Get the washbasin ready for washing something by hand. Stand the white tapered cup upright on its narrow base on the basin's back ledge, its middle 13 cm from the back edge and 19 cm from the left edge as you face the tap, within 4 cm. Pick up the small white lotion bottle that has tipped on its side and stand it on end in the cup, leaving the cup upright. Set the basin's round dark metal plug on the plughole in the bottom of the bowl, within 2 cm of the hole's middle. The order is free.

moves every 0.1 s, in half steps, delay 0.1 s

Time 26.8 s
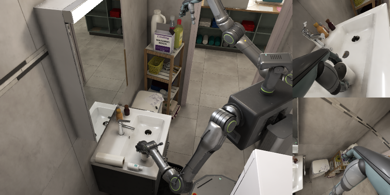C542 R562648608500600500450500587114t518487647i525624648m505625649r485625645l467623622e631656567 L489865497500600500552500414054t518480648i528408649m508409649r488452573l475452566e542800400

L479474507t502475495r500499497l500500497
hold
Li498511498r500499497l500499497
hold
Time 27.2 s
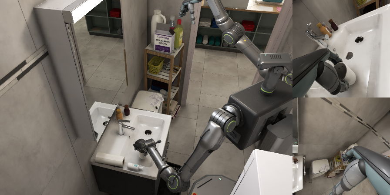C542 R562648608500600500450500587114t518487647i525624648m505625649r485625645l467623622e631656567 L486862498500600500553500415054t518481648i529409649m508409649r488451569l475452562e539799401

L502496501502500501500
Li499512498r499498499l500499499
L502498499
hold
L501494498
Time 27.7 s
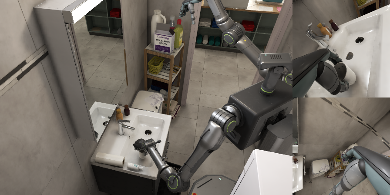C542 R562648608500600500451500587114t518487647i525624648m505625649r485625645l467623622e631656567 L486862498500600500553500415054t518481648i529409649m508409649r488449567l474450561e539798401

L489476501500496500500
L472456504500490500500
L449430511500486500500
L431414516500482500500
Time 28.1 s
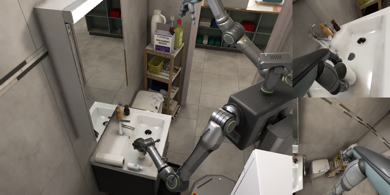C542 R563647608500600500451500587114t518487647i525624648m505625649r485625645l467623622e631656567 L482857499500600500556500417054t518481648i529409649m508409649r488449567l474450561e535796401

L416408518500478500500
L407408519500476500500
L400416517500474500500
L393426518500472500500
